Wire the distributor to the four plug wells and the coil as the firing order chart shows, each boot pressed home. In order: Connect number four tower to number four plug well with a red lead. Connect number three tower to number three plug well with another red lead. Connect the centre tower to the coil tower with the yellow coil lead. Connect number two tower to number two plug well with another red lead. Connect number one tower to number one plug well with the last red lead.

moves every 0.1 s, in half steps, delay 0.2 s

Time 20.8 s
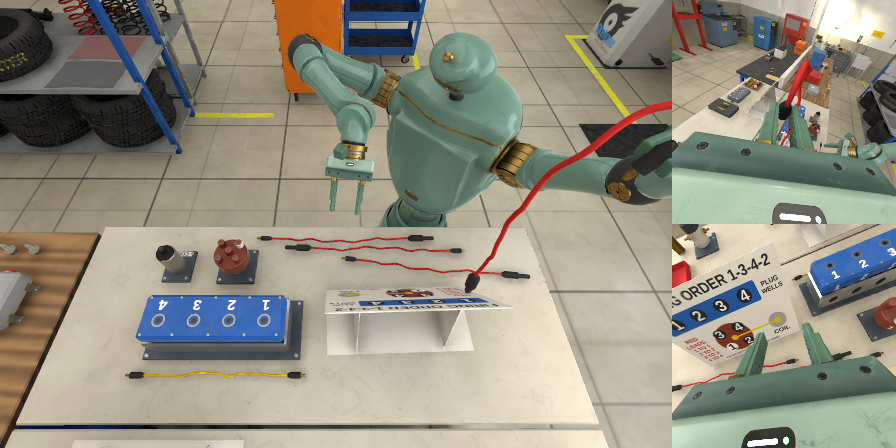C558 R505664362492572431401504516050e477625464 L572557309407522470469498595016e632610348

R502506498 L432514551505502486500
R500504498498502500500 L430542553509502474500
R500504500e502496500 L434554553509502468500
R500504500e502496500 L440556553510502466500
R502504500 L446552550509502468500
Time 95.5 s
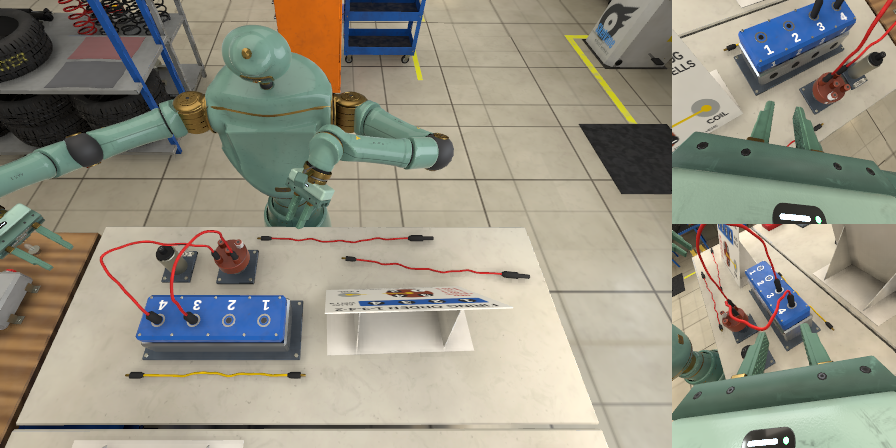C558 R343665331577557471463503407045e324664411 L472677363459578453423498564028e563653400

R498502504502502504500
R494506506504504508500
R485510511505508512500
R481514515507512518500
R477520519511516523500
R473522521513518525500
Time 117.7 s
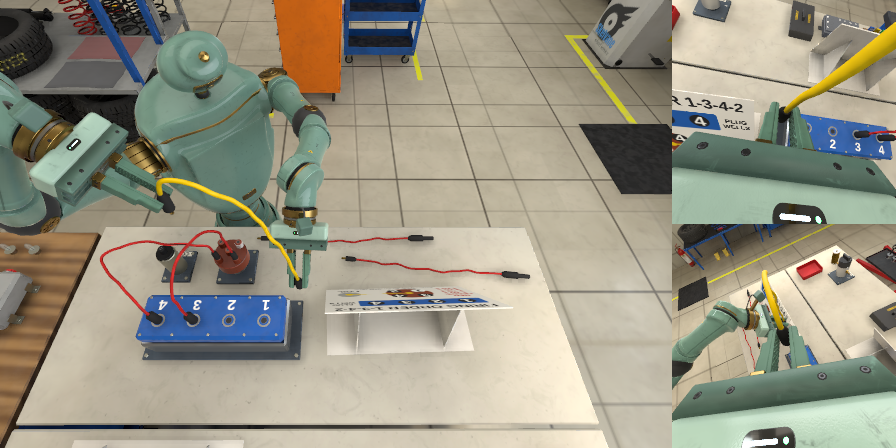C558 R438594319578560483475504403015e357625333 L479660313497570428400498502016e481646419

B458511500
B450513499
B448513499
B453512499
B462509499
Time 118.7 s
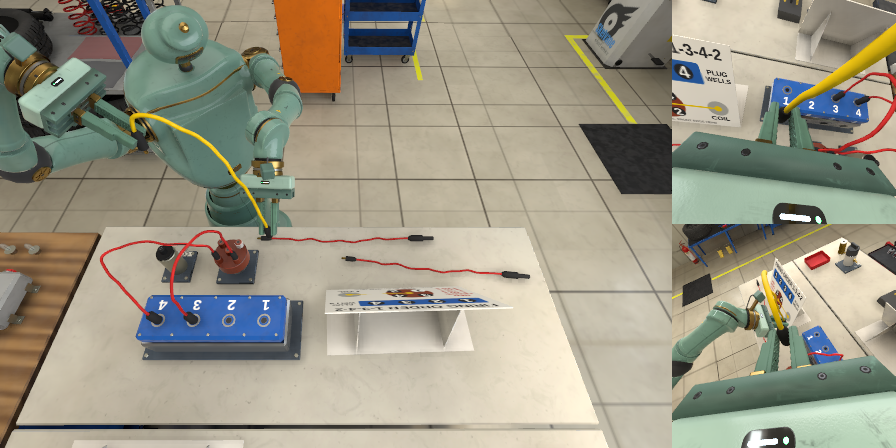C558 R419594349578560482475504403015e338625363 L460660343497570428400498503016e462646448

hold
hold
hold
hold
hold
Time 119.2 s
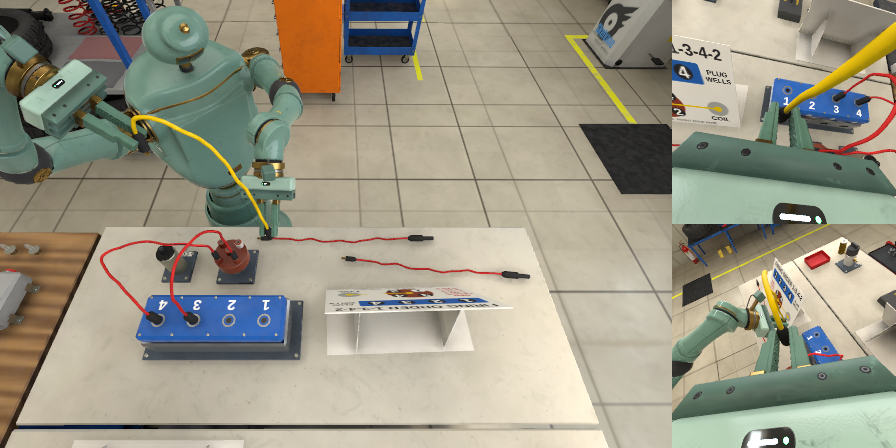C558 R419594349578560482475504403015e338625363 L460660342497570428400498503016e462646448

hold
R492508504 L494500504
R484524503500498500500 L488500507
R472542505500496498500 L479500513
R462558508500494498500 L471500519
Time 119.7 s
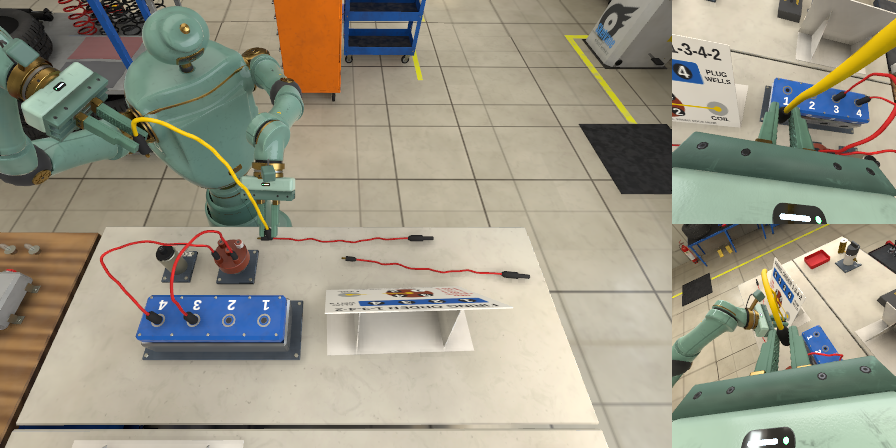C558 R418596349578560483475504403015e336628362 L459660343497570428400498503016e464646449

R451572512500492498500 L463502522500498500500
R447582514500492498500 L459502526
R445584514500490498500 L457502526
R445586514500490500500 L457502526502500502500
R443588513502492500500 L459502526
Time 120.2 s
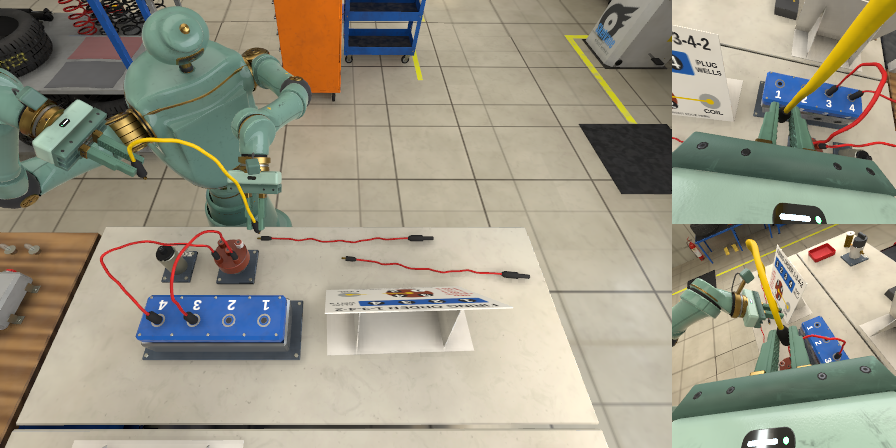C558 R405616351581557487481504402015e317645360 L449661349498569428400498501016e470647452

R443590513502492500500 L457504526502498500500
R443588513500490498500 L457504526
R443586513500490498500 L457502526
R445586512500492500500 L457504526
R445586512500492500500e425538575 L457510524502498500500
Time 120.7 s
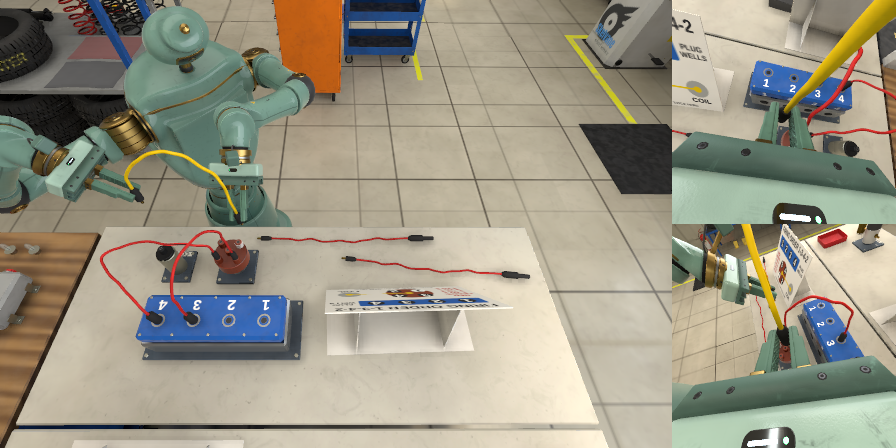C558 R390640355583555493489504401015e293661371 L438662355499570429400498500016e472645454

R445584514500492498500e436540577 L457526524e498494502
R445586514500492498500e444540578 L455544524e504500502
R445586512500492498500e454538578 L457562526e508518500
R446586510500492498500e463538574 L459578526e506530494
R452584510500492500500e471536565 L461582520500498500500
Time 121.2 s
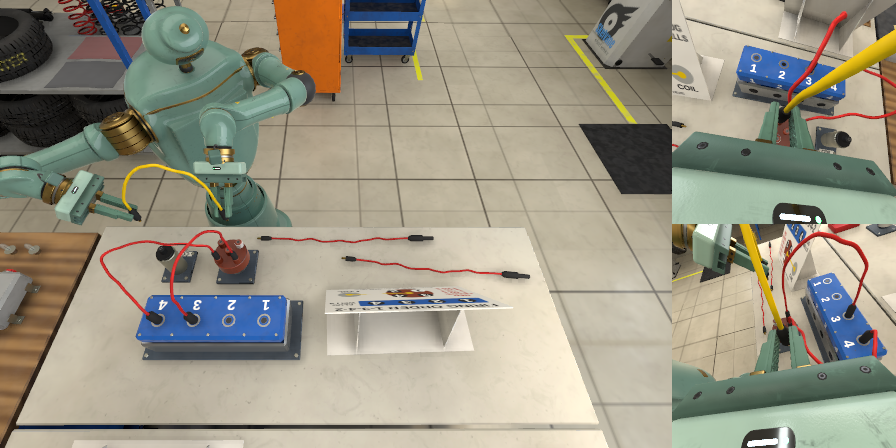C558 R377661357584554498495504400015e278669388 L427669361500570429400498499016e472645454

R462580510500494500500e482530553 L465578514
R480574509500496500500 L474570505
R496566508 L484564495502500502500
R508552502500498502500 L493550488
R516540501 L497540484500500500500
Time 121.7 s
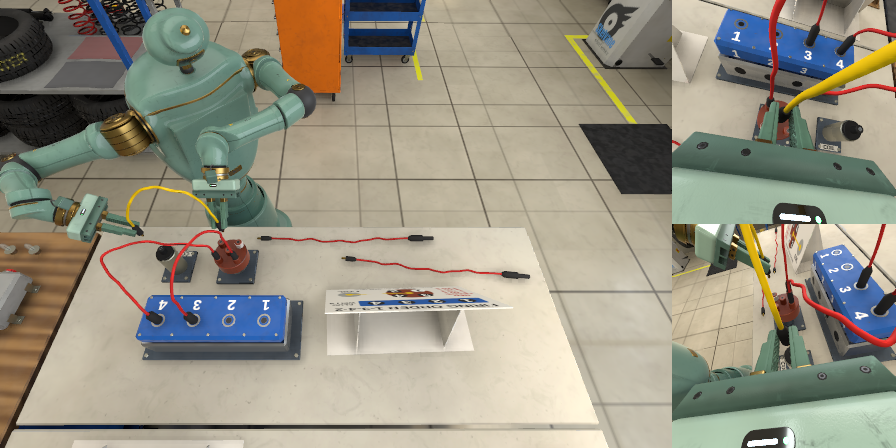C558 R367683360585552503501504400015e271679406 L418690365500570429400498498016e472653452

R516528501e504508492 L499530484
R510520500 L501518488
R506510500 L500508496
L498502500
R500500502 L498500500
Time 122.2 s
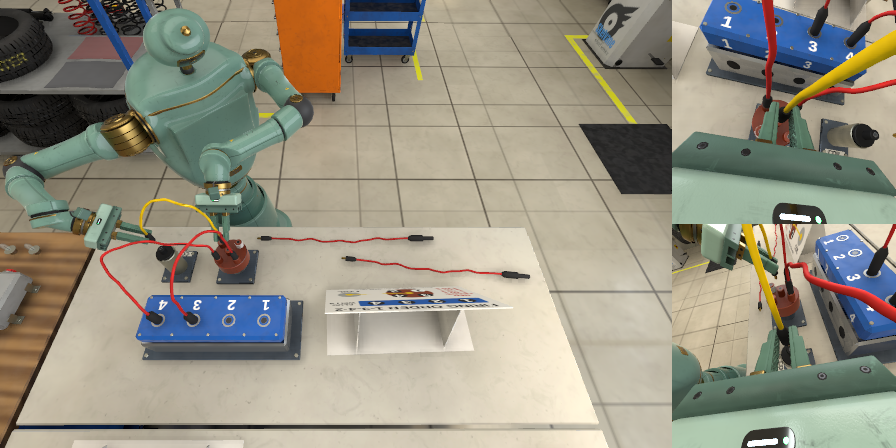C558 R371692360585553504502504400015e272681405 L418699361500571429400498498016e470660449

L500500500
R500500500
hold
hold
L500504500
L500508500
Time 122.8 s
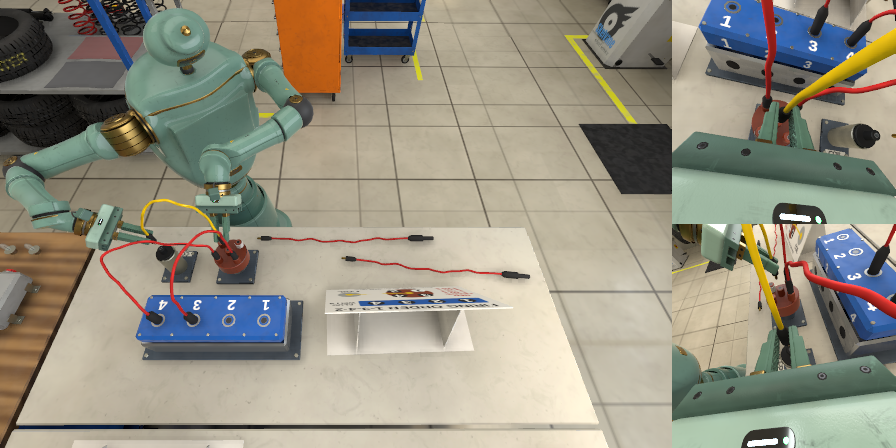C558 R371692360585553504502504400015e272681405 L417700361500571429400498498016e470661449

L500510500
L500510500
L500510500500498498500
L500510500
L500510500
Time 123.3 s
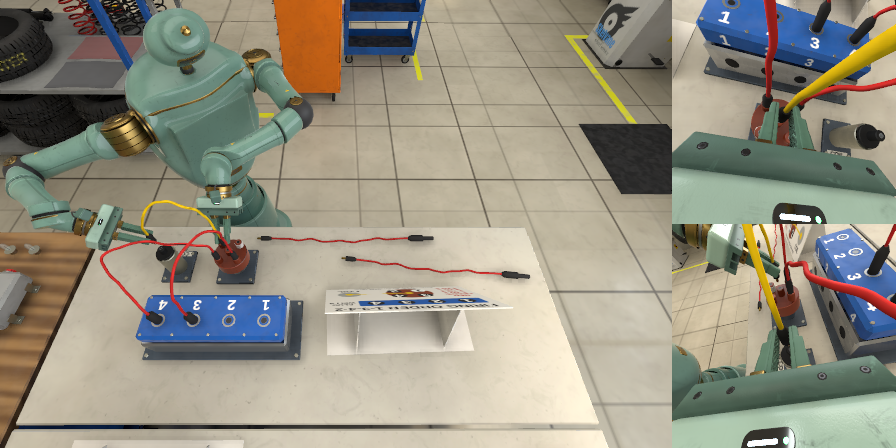C558 R371692360585553503502504400015e272681405 L418702360501571429400498497016e470662449

L500510500
L500510500
L500510500
L500510502
L500510502
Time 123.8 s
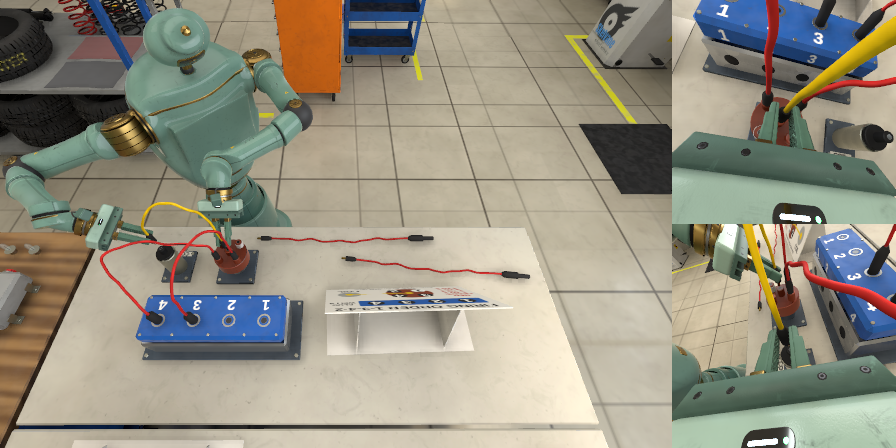C558 R371692360585553503502504400015e272681405 L418705360501571429400498497016e469664449

L500512502
L500512500
L500512502
L500512502
L500514502
